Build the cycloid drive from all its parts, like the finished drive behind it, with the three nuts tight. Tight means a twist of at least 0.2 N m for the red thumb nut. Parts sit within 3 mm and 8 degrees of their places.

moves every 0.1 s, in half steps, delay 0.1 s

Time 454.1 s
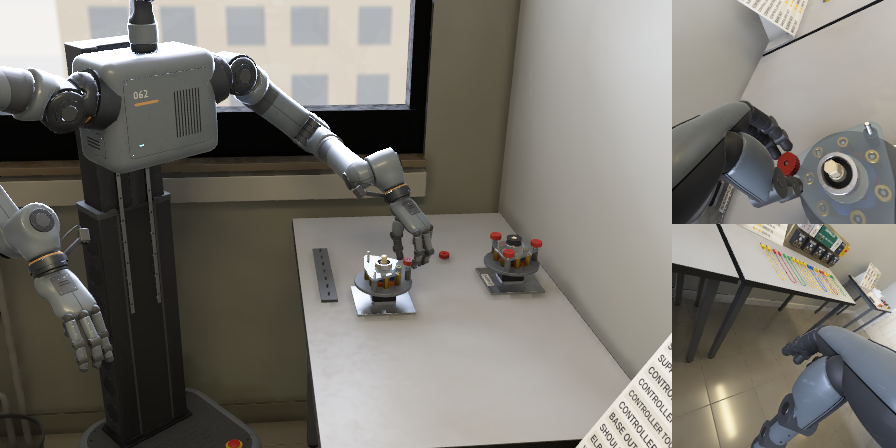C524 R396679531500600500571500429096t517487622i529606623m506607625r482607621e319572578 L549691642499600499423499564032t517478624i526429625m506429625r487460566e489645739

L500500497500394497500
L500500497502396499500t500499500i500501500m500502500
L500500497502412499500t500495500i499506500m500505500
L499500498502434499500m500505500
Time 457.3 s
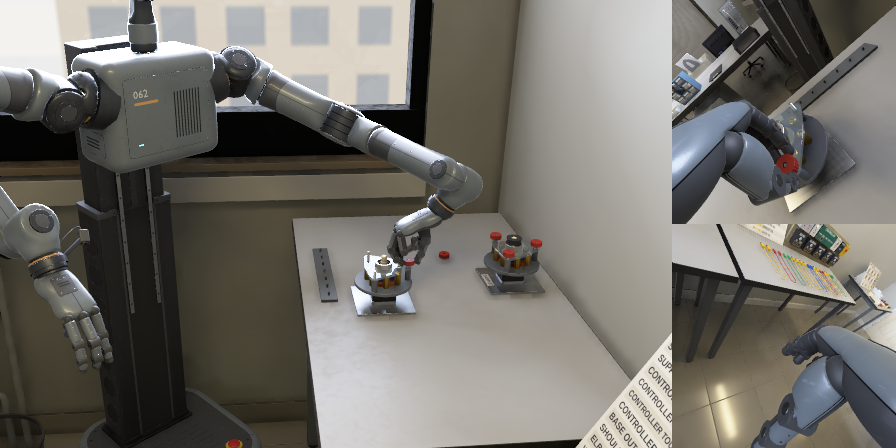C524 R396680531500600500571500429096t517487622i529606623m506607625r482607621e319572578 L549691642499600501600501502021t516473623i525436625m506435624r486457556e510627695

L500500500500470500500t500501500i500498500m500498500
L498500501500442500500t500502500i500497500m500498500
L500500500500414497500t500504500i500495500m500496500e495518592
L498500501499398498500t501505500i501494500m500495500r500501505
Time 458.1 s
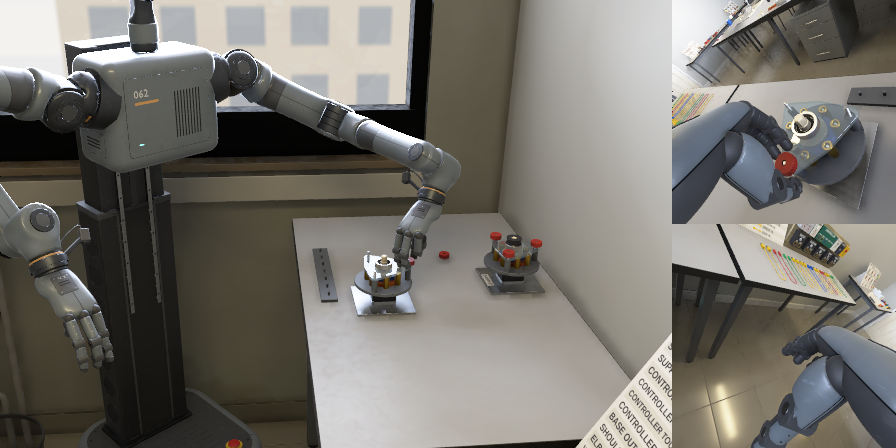C524 R396679531500600500571500429096t517487622i529606623m506607625r482607621e319572577 L549691643499600501546499589034t517478623i526427625m506428625r487460563e505632724

L499498498499400498500i500501499
L499500498499402498500
L498500497496404498500
L496500495498404497500
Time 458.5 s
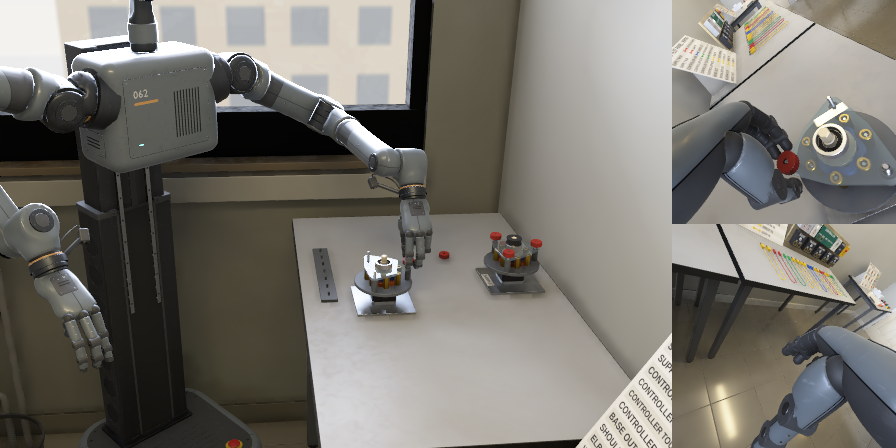C524 R396679531500600500571500429096t517487622i529606623m506607625r482607621e319572577 L549691642499600502474498596034t517479623i526428624m506428625r487460566e498633739

L498498497499400498500
L499500496499396498500t500499500i500499500m500501500
L500500497500394497500t501495499i500501500m500503499r500500499
L500500497502396496500t500498500m500502500r500500501
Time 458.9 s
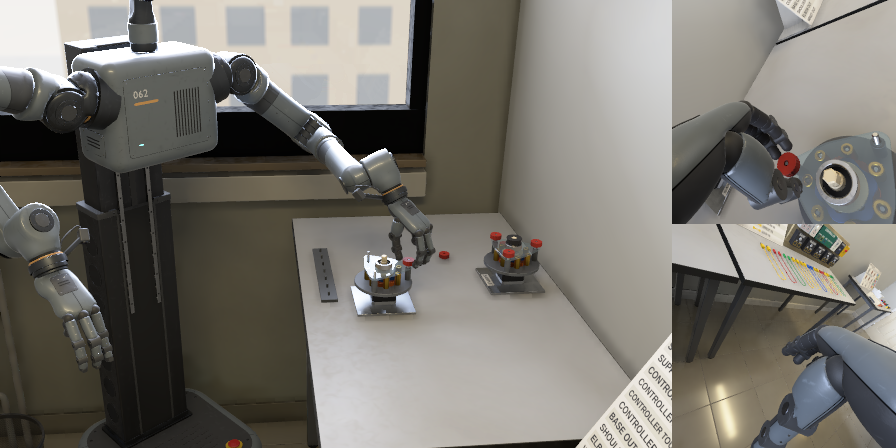C524 R396679531500600500571500429096t517487622i529606623m506607625r482607621e319572578 L549691642498600500415499553033t517478623i526428624m506428625r487460566e489645738

L500498497503396498500t500498500i500501500m500501500r500499500
L499498498502406499500t500494499i500503500m500503499r500499498
L499500498502428499500t500501500i500499500m500501500r500500501
L499500498502454499500i500500501m500499501r500500501
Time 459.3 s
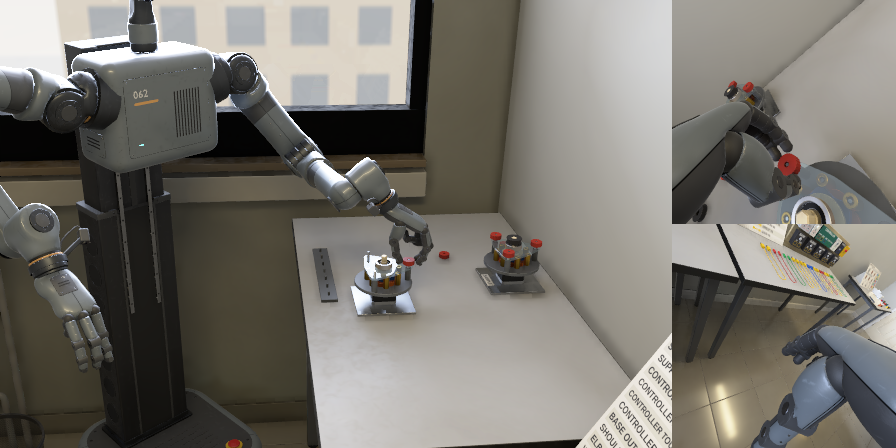C524 R396680531500600500571500429096t517487622i529606623m506607625r482607621e319572578 L549691642499600499401499485026t517474623i526430624m506432624r487459565e485656721

L500500500502478499500t500503501m500498501
L500500500t500501501i500501500
hold
hold
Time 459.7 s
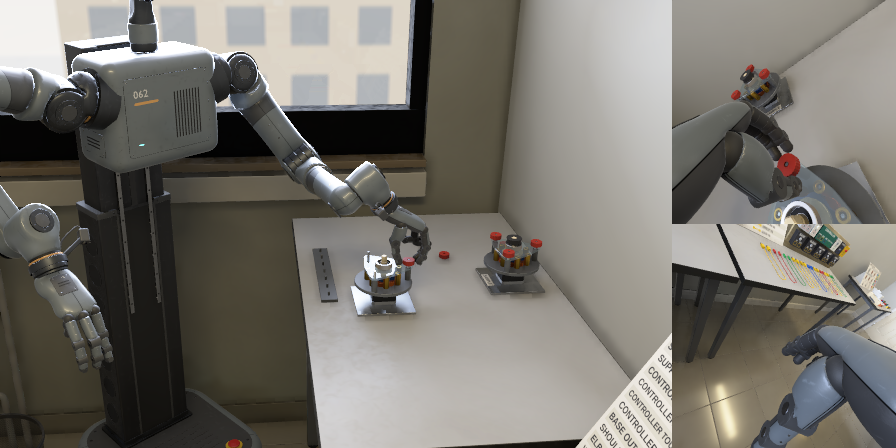C524 R396679531500600500571500429096t517487622i529606623m506607625r482607621e319572578 L549691642500600500404500470030t517477624i526430625m506430625r487459567e484658714

L500498500500502500500t500494500i500505500m500506500
L502498499
L502500499499502498500t500494500i500505500m500506500
L502500499499506498500t500500499i500505500m500506500
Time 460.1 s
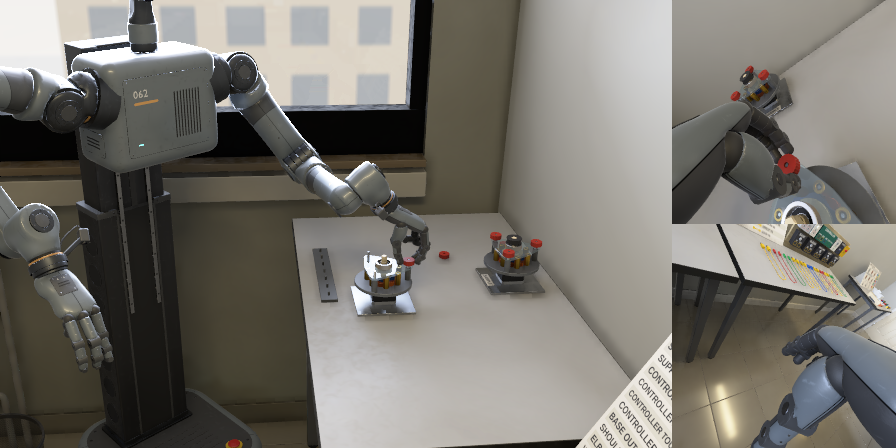C524 R396680531500600500571500429096t517487622i529606623m506607625r482607621e319572578 L549691642500600500404500471023t516474624i525434625m506435625r487459567e484658714

L501500502500518500500t501497499i500501500m500501499
L501500502500536500500t501491498i500502499m500502498r500500499e509488541
L500502500500564500500t501485497i500504499m500504498r500500497
L498500501500588500500t501483496i500506498m500506498
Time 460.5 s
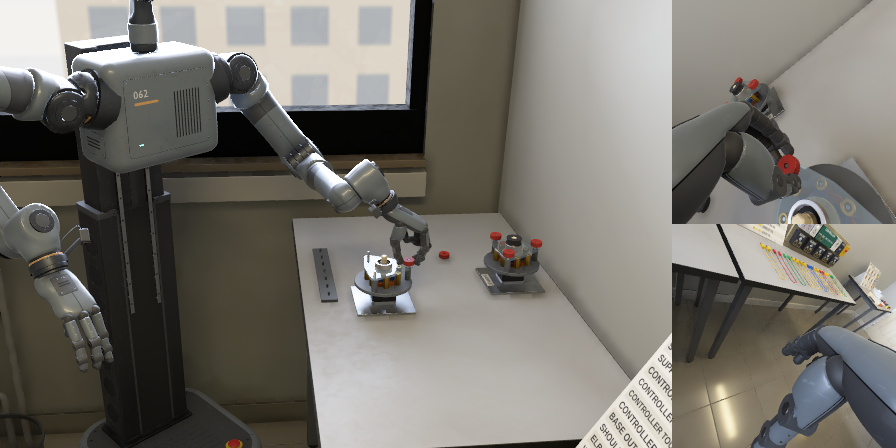C524 R396680531500600500571500429096t517487622i529606623m506607625r482607621e319572578 L549691642500600500400500491021t517474624i525436625m506437624r487459566e485657719

L500500503498600501500r500500497
L501500502498602501500r500500497e524440577
L501500502500600500500r500500497
L501500502500600500500t501486496r500500497
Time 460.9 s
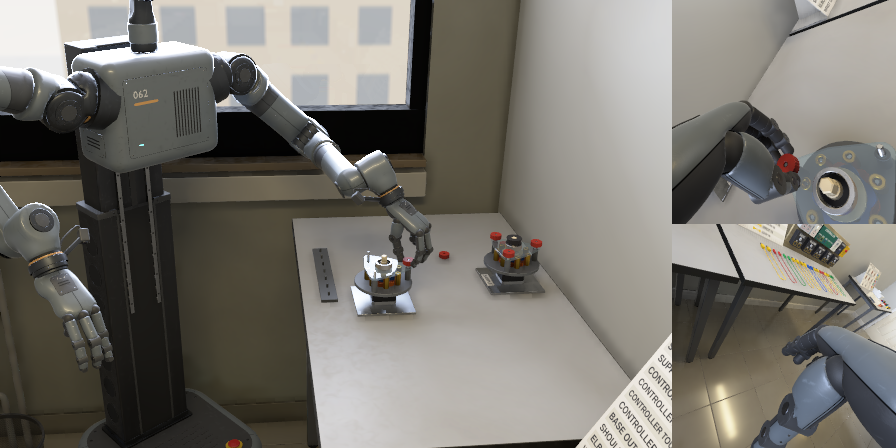C524 R396679531500600500571500429096t517487622i529606623m506607625r482607621e319572578 L549691642500600500419500559020t517472624i525435625m506436625r487459562e488648736

L501500502498598501500
L501500502498596501500r500499497
L502500503498594501500e541454478
L501500502500594503500
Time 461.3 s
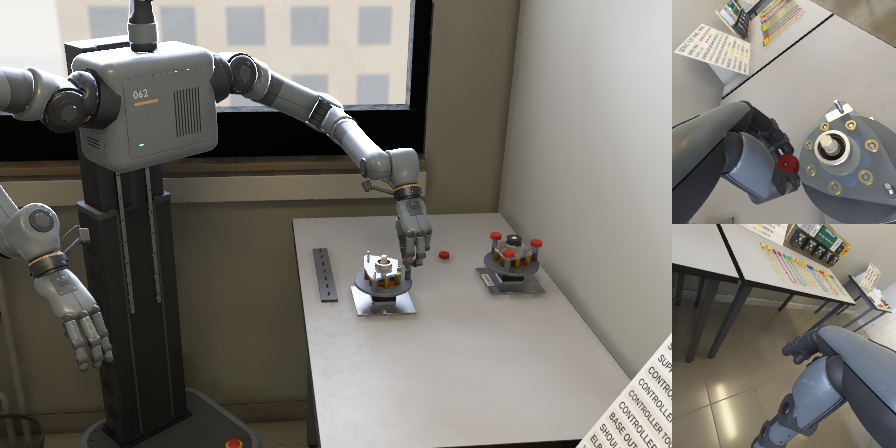C524 R396679531500600500571500429096t517487622i529606623m506607625r482607621e319572577 L549691642501600501478500598019t517472624i525435625m506436625r487459558e497632741

L501500502500598503500i499507498r500499499
L502500499498600501500
L500500500500602500500
L500498500501602502500
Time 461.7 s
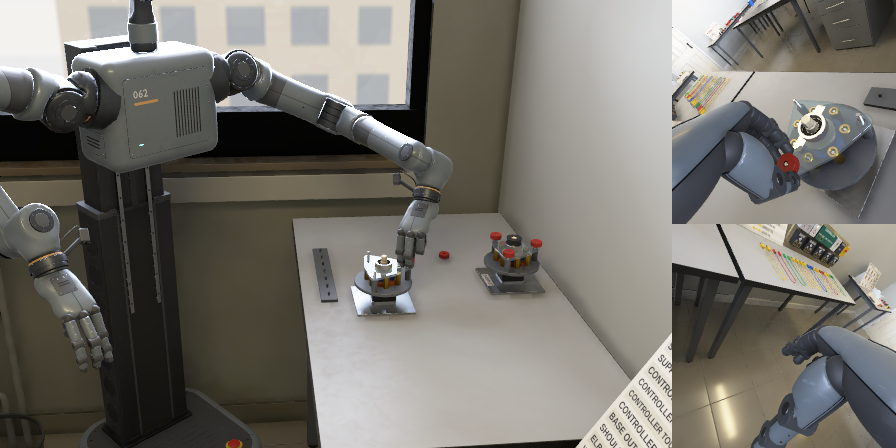C524 R396679531500600500571500429096t517487622i529606623m506607625r482607621e319572578 L549691642501600499548500588020t517471624i525435625m506436625r486458557e505630729

L500498500501590502500
L500498500501570502500t500489497
L498498501501542502500t499495499i500503499m500502499
Lt499500500i500500499m500499500
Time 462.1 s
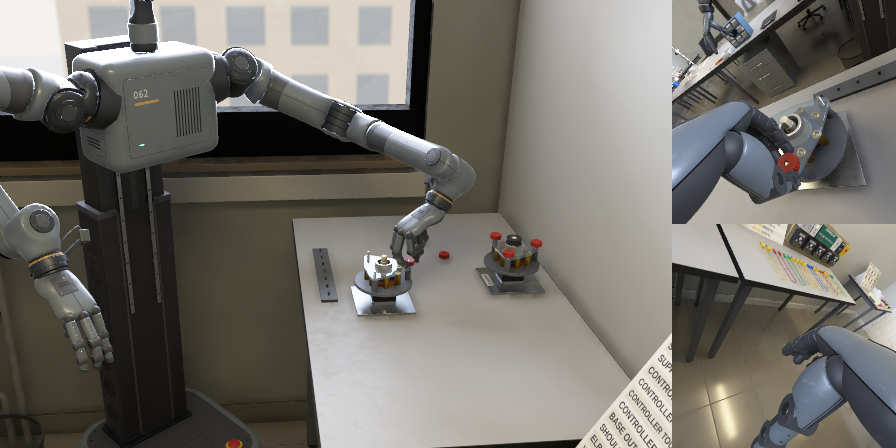C524 R396680531500600500571500429096t517487622i529606623m506607625r482607621e319572577 L549691641500600499589501546020t518472624i525434625m506437625r486458557e510629711

L498498501502490499500t499501500i500499500m500498500
L498498501502470499500t500501500i500498500m500498500
L498500501500440500500t500502500i500498501m500497500
L500502500500410500500t500504500i500496500m500495500
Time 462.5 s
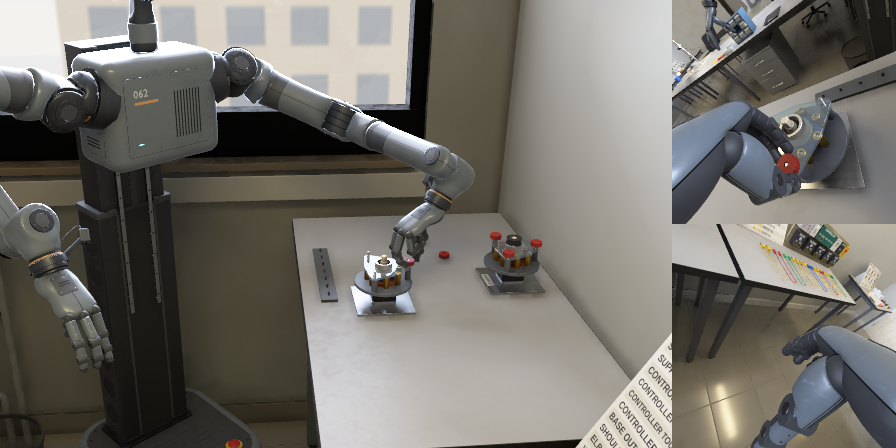C524 R396680531500600500571500429096t517487622i529606623m506607625r482607621e319572577 L549690642500600500582500557024t517474624i525432624m506434625r486458557e509629711

L500500503500394500500t500505500i500496500m500494500r500501504
L500498503499390498500t500503500r500502506e471494606
L498498501499394498500r500502507
L496500498497402500500r500501505e462512565
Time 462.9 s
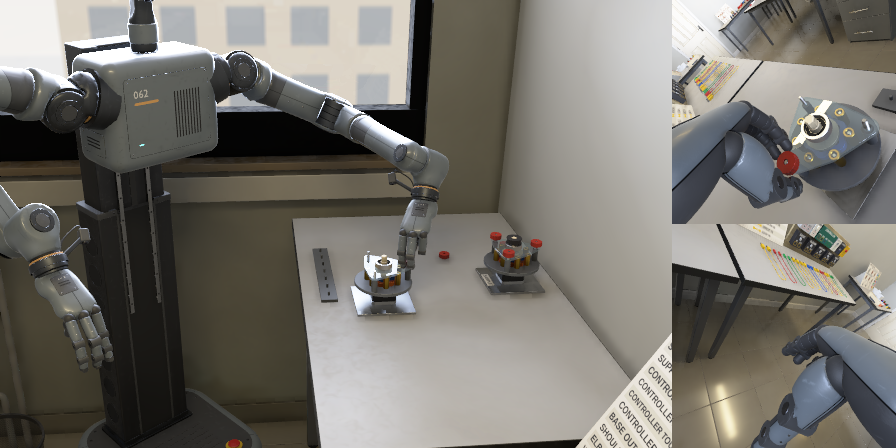C524 R396679531500600500571500429096t517487622i529606623m506607625r482607621e319572577 L549691642500600501520498598034t517478624i526428625m506428625r487459562e504630732

L496500495497404500500t500498500i500502500m500502500r500500503e455538543
L499500496497404500500r500500502
L500500497498404497500
L500500497500398497500
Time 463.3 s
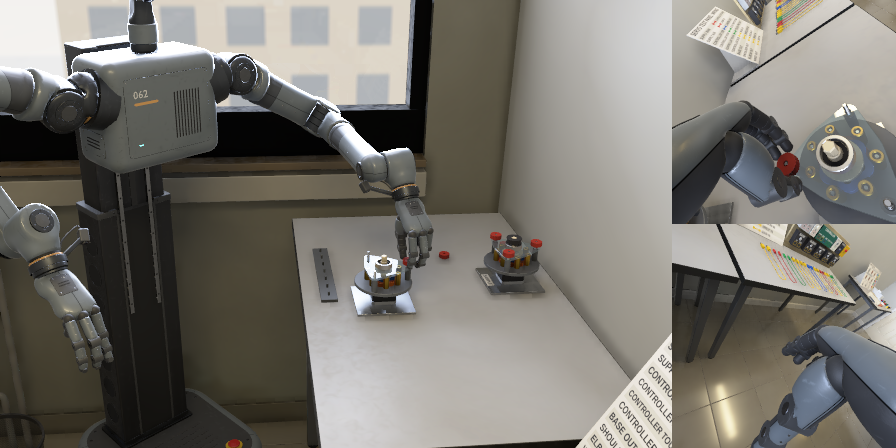C524 R396680531500600500571500429096t517487622i529606623m506607625r482607621e320572578 L549691642499600500451499587031t517477624i526430625m506429625r487460566e495635741

L500500497499398498500
L500498497499418498500
L499500498500444497500
L500500500500472497500
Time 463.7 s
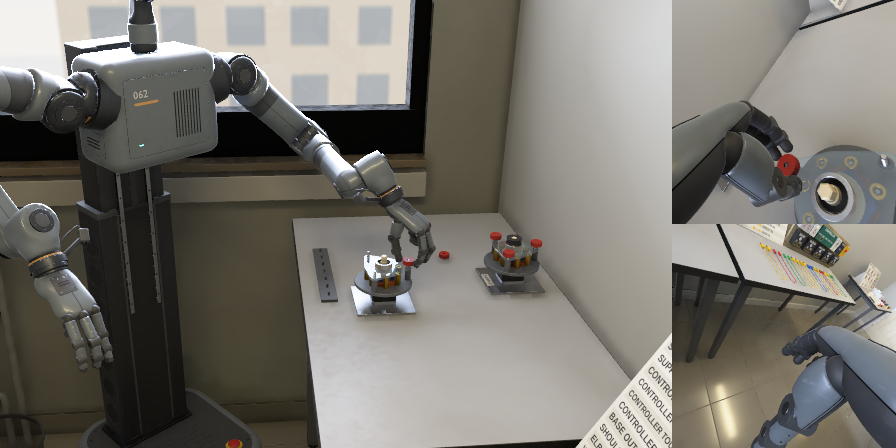C524 R396680531500600500571500429096t517487622i529606623m506607625r482607621e319572578 L549690642499600499408500540030t517476624i526430625m506430625r487460566e488649735

L501500502502490499500
hold
hold
Lt500498500i500501500m500501500
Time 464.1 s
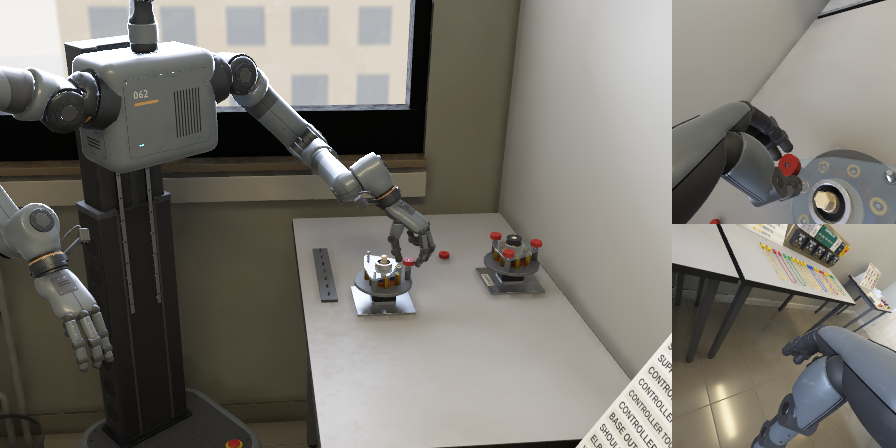C524 R396679531500600500571500429096t517487622i529606623m506607625r482607621e319572578 L549691642500600500405500532030t517476624i526430625m506430625r487460566e487651732

L499502498t500493499i500503500m500504499r500500499
L500502500t500498500i500502500m500503500r500500501
Li500505500m500505500
Lt500501500i500505500m500504500
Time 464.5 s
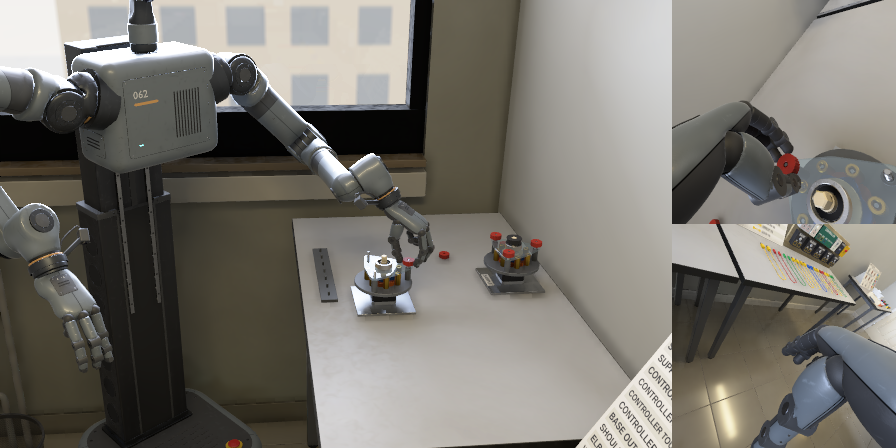C524 R396679531500600500571500429096t517487622i529606623m506607625r482607621e319572578 L549691642500600500405500532025t517474624i525432625m506433625r487460567e487651732

Li500505500m500505500
Li500500499m500505500r500500499
Li500499500m500502500
L498500501t501486497i499507498m500504498r500500498
Lt502476493i499513497m500509495r500500497
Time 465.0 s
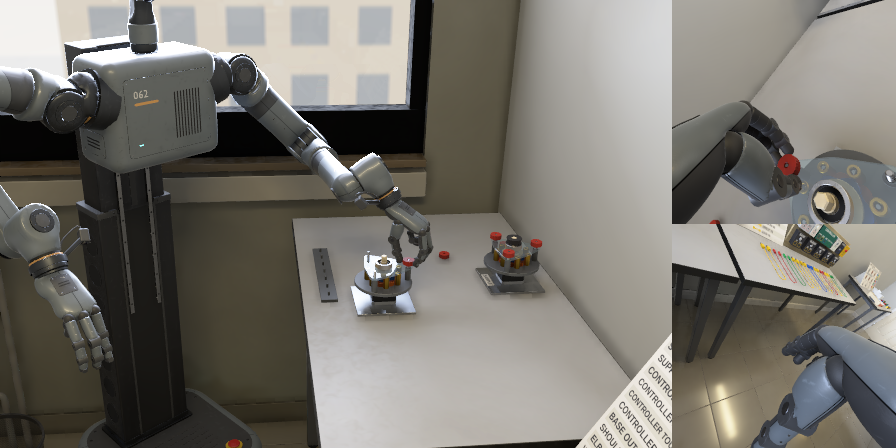C524 R396680531500600500571500429096t517487622i529606623m506607625r482607621e319572578 L549691642500600500405500532022t517475624i525435625m506438625r487460566e487651732

Lt502480494i499511497r500500497
Lt502478493i499512496m500510495r500500497
Lr500500497
Lt502477493i499513496r500500497
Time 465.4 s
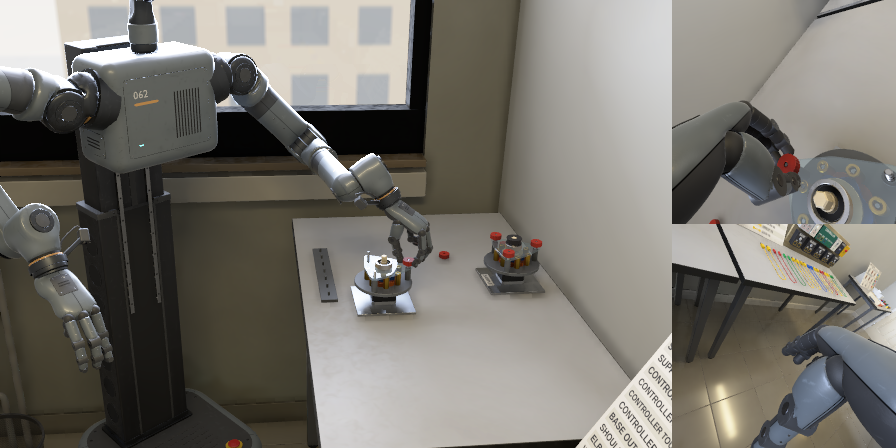C524 R396680531500600500571500429096t517487622i529606623m506607625r482607621e319572578 L549691642500600500405500532018t517472623i525436625m506438624r487460563e487651732

Lt502477492r500500497
Lt502476492r500500497
L500500500500506500500t503472489i499516494m500512494
L500500500500536500500t503471489m500513494r500499498
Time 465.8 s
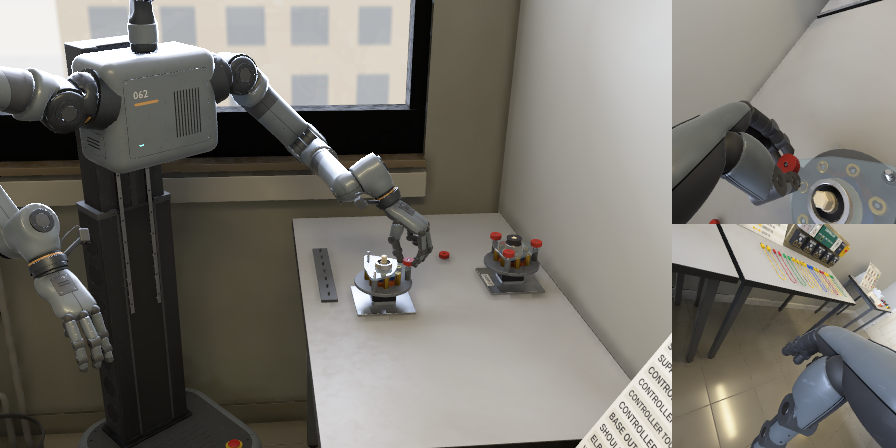C524 R396680531500600500571500429096t517487622i529606623m506607625r482607621e319572578 L549691642500600500405500533018t517472623i525436625m506438624r487460559e487651732

L500500500500566500500t503470488i499517494m500514494
L498500501500580500500r500499499
L498500501498582501500
L498500501498584501500m500513494r500498499
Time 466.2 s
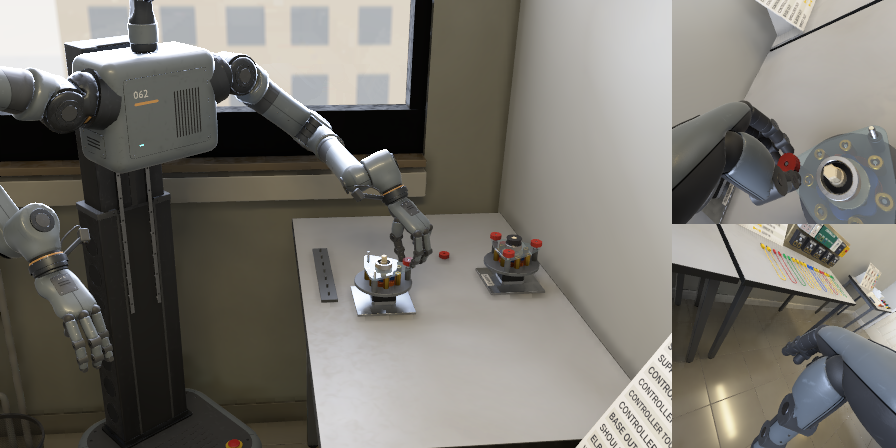C524 R396679531500600500571500429096t517487622i529606623m506607625r482607621e320572578 L549691642500600500431500572018t518471623i525435625m506439624r487459557e490644739

L497500500500584500500t501471489i498520493
L494500499501584502500e539452488
L494500499501580502500
L493498498500566503500
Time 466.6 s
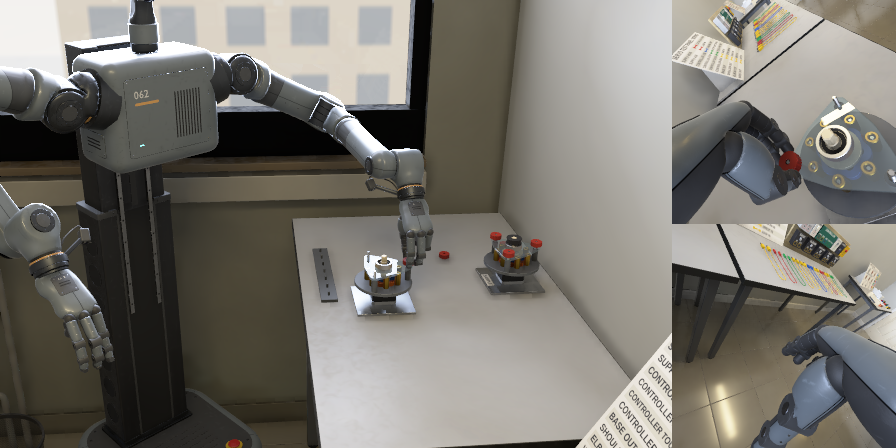C524 R396680531500600500571500429096t517487622i529606623m506607625r482607621e320572578 L550691642501600500484500599016t519471623i525434625m506441623r486457556e498632741

L492498499500548503500m500509495
L488498501500532503500
L488498501501522502500i498522492m500505497
L496496501500498500500
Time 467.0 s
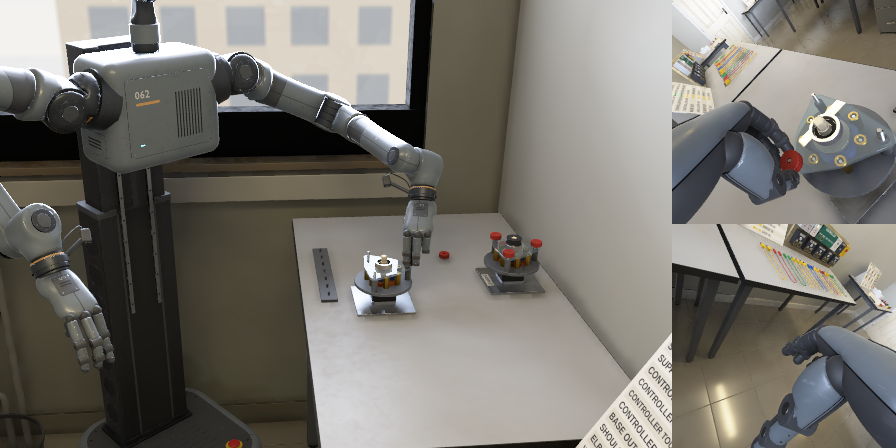C524 R397680531500600500571500429096t517487622i529606623m506607625r482607621e319572578 L550691642500600499515501599014t517469623i525433625m506444623r486457556e502630735

hold
hold
hold
hold
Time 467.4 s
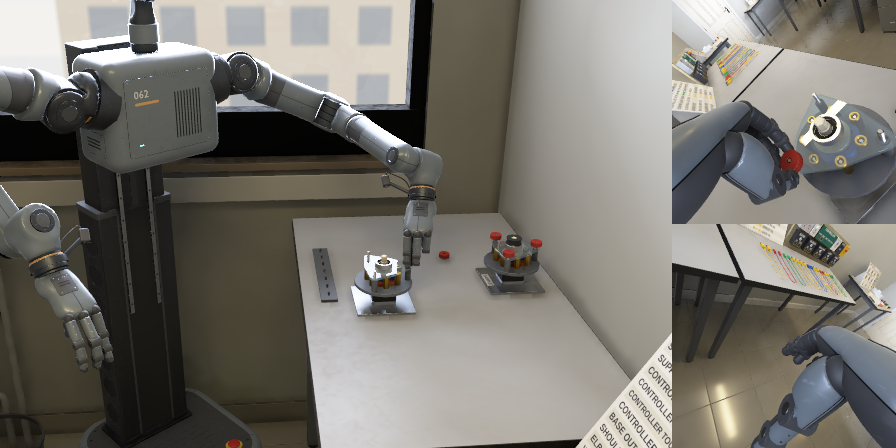C524 R396680531500600500571500429096t517487622i529606623m506607625r482607621e319572578 L551691642500600499512501599014t517469623i525433625m506443623r486457556e502630735

L488494501502512499500
L484494502503524500500
L484496502503528500500
L485498504501528502500t501474489i498524491
